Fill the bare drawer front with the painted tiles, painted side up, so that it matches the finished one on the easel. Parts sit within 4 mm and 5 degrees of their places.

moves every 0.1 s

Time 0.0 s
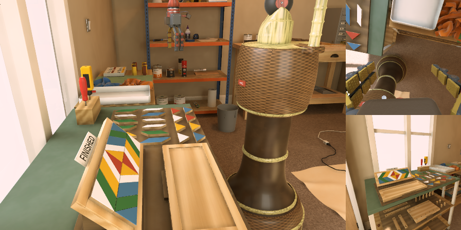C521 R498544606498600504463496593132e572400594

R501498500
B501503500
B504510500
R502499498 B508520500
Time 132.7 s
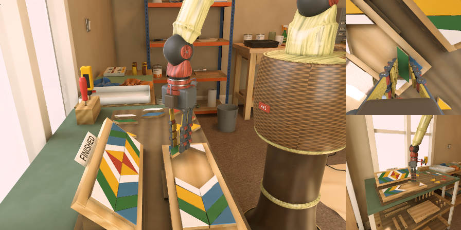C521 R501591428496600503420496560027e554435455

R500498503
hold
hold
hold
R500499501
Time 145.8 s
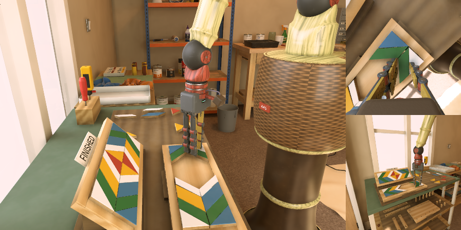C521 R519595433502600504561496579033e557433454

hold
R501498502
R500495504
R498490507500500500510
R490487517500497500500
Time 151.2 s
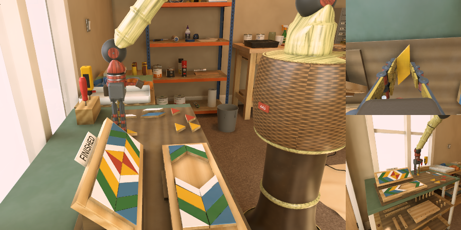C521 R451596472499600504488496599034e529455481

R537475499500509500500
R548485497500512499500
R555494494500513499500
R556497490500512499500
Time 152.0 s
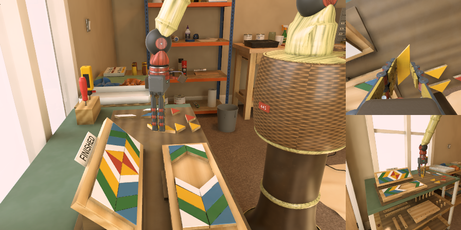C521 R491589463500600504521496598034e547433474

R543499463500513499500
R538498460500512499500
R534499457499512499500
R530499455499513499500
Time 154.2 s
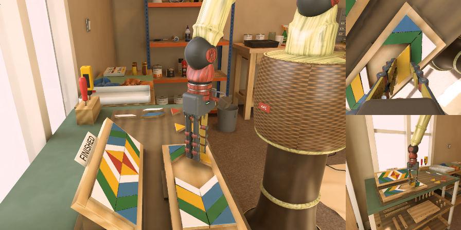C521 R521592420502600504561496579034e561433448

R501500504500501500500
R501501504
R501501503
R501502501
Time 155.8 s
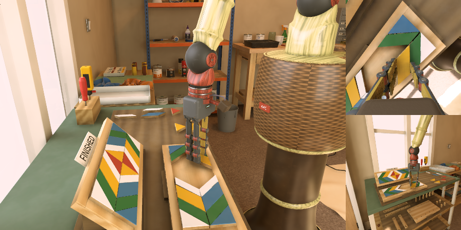C521 R521595422503600504562495578034e560435448

hold
hold
hold
hold
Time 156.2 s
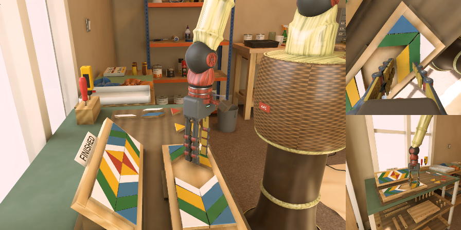C521 R521595423503600504562495578046e560435448

hold
hold
R500496502
R499492504
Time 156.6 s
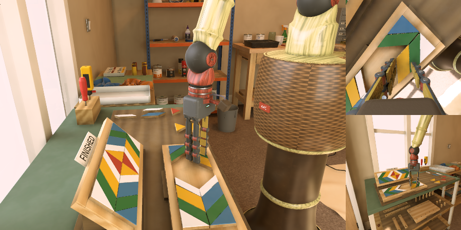C521 R521594423503600504562495578039e560435448

R496488513500499500500
R491487527500497500500
R487490540500494500504
R483495548499491500500
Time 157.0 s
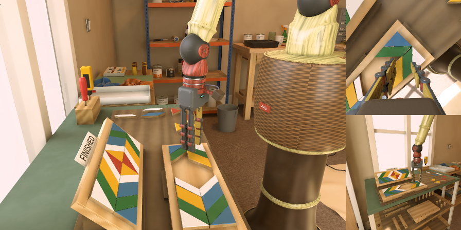C521 R517591434502600504557496582039e558431455

R481497551500489500500
R481497553501488500500
R480496553501488500500
R480499554500488500500
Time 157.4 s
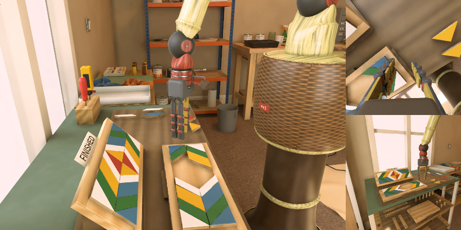C521 R508590455502600504543496590043e553430467

R479500554500489500500
R479500552501489501500
R479498551501489501500
R480499551501488500500
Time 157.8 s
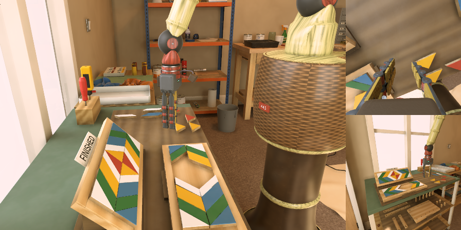C521 R498590476501600503529496596043e548431480

R479499553501488500500
R478498555501489501500
R478497554501489501500
R478498551501489501500
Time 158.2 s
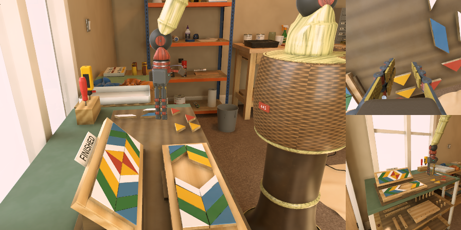C521 R488590497501600503513497599043e544433494

R478499550501488500500
R478501552501488500500
R481504550501489500500
R485507543501489501500
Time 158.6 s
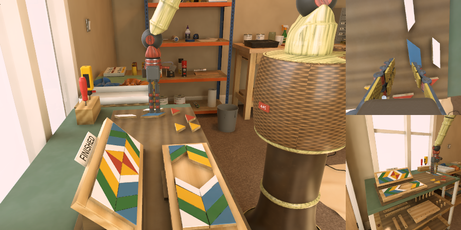C521 R479592517501600503497497600043e540438506

R489508530501490501500
R493508516501493501500
R497506505501496501500
hold
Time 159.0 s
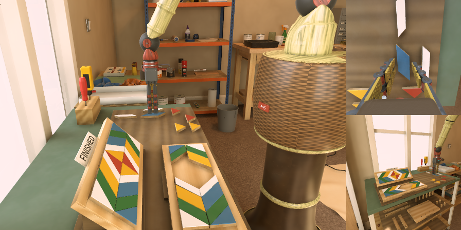C521 R475596524500600504487496599043e537442511

R501499499
hold
hold
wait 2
R502498498
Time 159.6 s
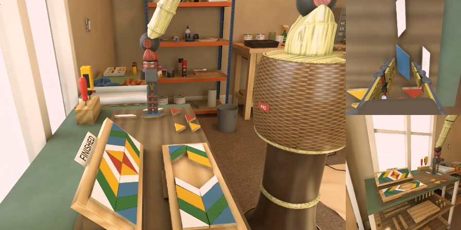C521 R475596524499600504487496599043e537442511

hold
R502498498
hold
hold
hold
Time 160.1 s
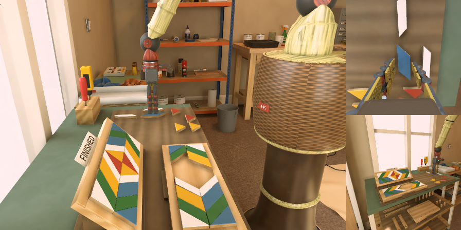C521 R476596523499600504487496599043e537442511

R502503501
R502507502
R503509502
R501506501
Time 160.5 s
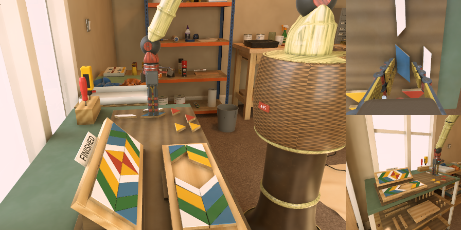C521 R476599524499600504488496599043e537444511

R501504500
hold
R502499499
R502498499500501500484
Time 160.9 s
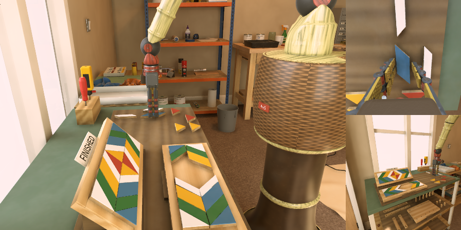C521 R476600524499600504488496599043e536445511

hold
hold
hold
hold
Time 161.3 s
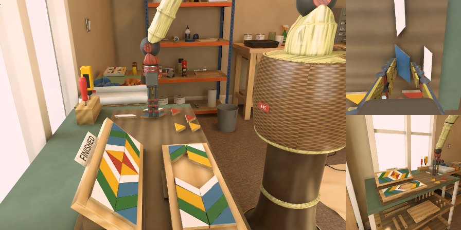C521 R476600524499600504488496599035e536445511

hold
hold
hold
R501498500500500500492
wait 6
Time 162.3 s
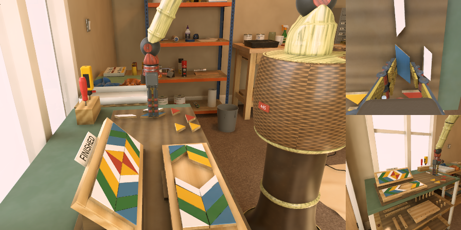C521 R476600524500600504488496599034e536445512

R502493499
R502487498501499500500
R504476489501497500500
R507471477500495500500
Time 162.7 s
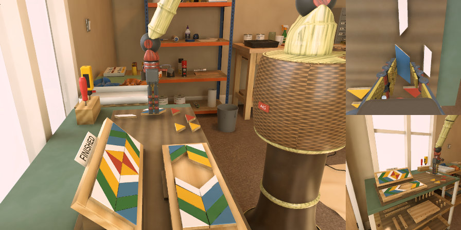C521 R477594522499600505486495599034e538442510

R512475461500492500500
R516487450500490500500
R517495443500489500500
R515496443499488500500
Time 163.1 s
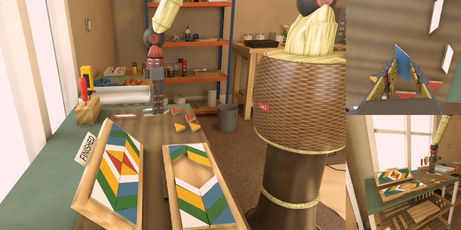C521 R482589501498600505472494596034e542434499

R514496444499488499500
R513496445499488499500
R514498444499489500500
R517499444499489500500
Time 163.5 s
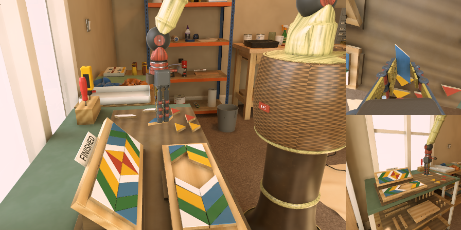C521 R487589479498600505457495590034e545432486

R517500443499488500500
R515501442499488500500
R515501443499488500500
R514500444499489500500
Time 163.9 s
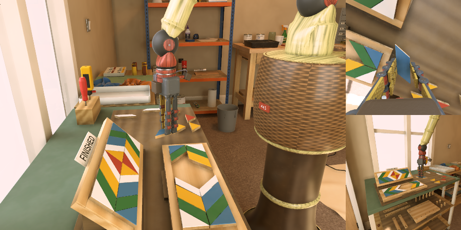C521 R493590455497600505443495582034e548433472

R513499445499489500500
R512499445499488500500
R513499444499488500500
R513498445499489500500
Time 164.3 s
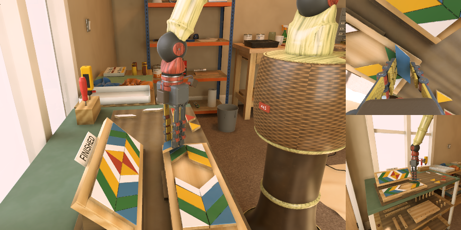C521 R498590432496600504430494572034e552434458

R513500452499489500500
R511502462499489499500
R508504476499491499500
R504503487498494500500
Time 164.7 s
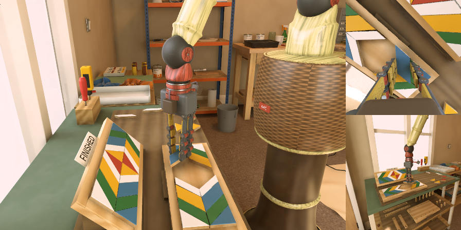C521 R501591417497600504421495561034e555437449

R503503497
R501500500
R500498501500500500500
hold
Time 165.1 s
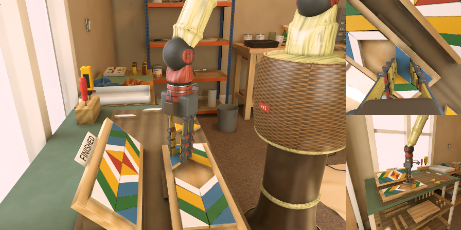C521 R502592416497600503420496560034e555438448

hold
R501499501
R502501502
R502502502500501500500
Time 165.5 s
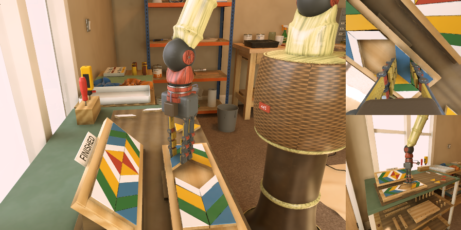C521 R502593416497600503420496560034e554438448

R502503502
R501503501
R502503501
R502501502
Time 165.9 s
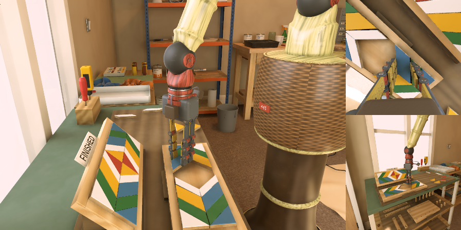C521 R502595416497600503421496561034e554439447

R503499504
R503498506
R503498507
R502499506
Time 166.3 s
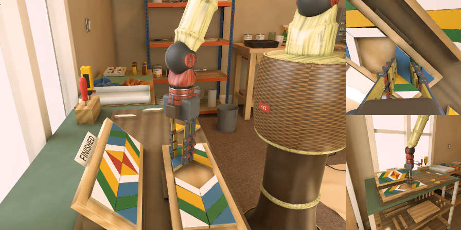C521 R503595418496600503421495561034e554439448

R502499505
hold
hold
R503499502500500500514
R503499502500500500505
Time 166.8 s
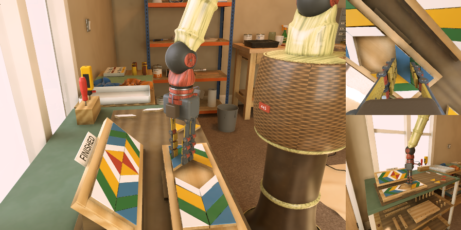C521 R503595418496600503421495561034e554439449

hold
R502499502
hold
hold
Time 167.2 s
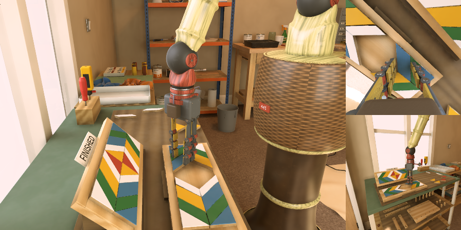C521 R503595419496600503421495561039e554439448

hold
R500496503
R499491507
R494488517500501500500
R487489530500503500490
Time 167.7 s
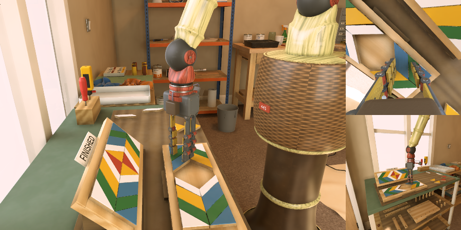C521 R502593421496600503421495562039e554437451

R480492542500506500500
R476496550500510500500
R474499553500511500500
R472500553500512500500
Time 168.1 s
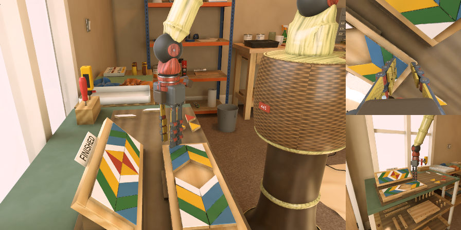C521 R493591440497600502429496570034e549436462

R470498552501511500500
R470496551501511500500
R471496551501511501500
R473498552501512501500
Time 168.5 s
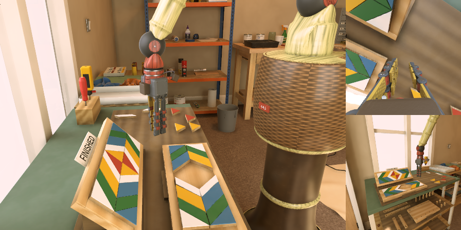C521 R481591461498600503441496581029e543437474

R472500552501512501500
R468499551501512501500
R467499551501511500500
R467498549500511500500
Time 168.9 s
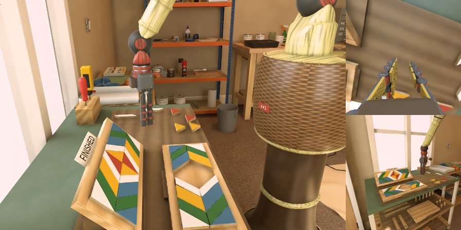C521 R469591482498600504455496589029e537441487

R469498549500511500500
R469497550501511501500
R468497550501512501500
R468499549501512501500
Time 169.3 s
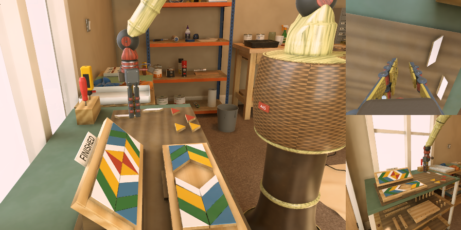C521 R456591502499600504470496595029e531448498

R471502544501511501500
R476506537501511501500
R483508526501510501500
R491508515501507501500
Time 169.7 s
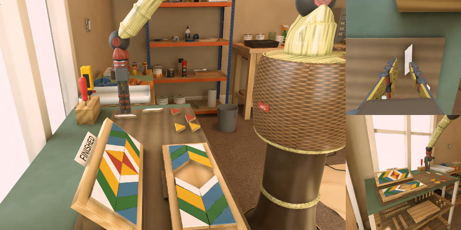C521 R446594518500600504485496599029e526457507

R497506506
R500501501500501501500
hold
hold
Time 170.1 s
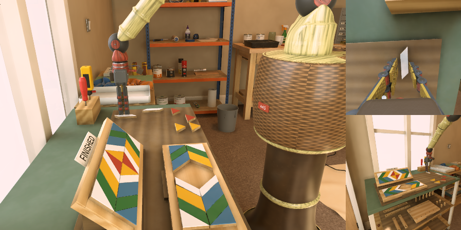C521 R445595520499600504488496599029e526459508

hold
R501504501
R501508503
R502509502
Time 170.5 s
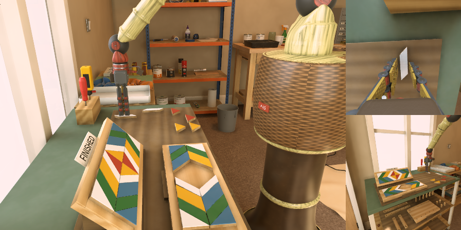C521 R445598520500600504488496599029e525460508

R501506500
R502503499
R502501500
R502499500
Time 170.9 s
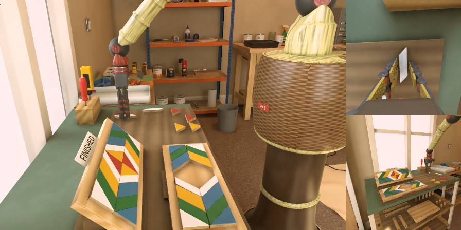C521 R445600521499600504488496599029e525462509

hold
R501498499500500500483
hold
R501498500
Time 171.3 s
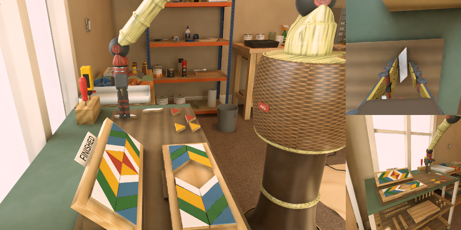C521 R445600521500600504488496599029e525462509

R502498500
hold
hold
hold
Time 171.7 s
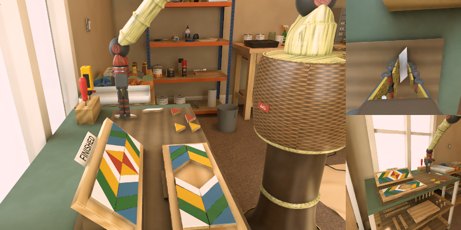C521 R445600521500600504488496599020e525462509

hold
hold
hold
R502493498
R503486497
